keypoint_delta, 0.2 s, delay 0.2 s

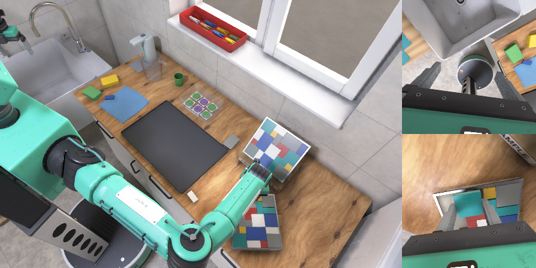R 196 1009 370, 0 100 0, 100 0 -1, 51. L -854 761 975, 0 100 0, 100 0 9, 110. Base. Camera 1065, 0 83 56, 100 0 0

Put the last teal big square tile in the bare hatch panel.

R507514493507501499496501499 L500500500500500500500500500 B500500500
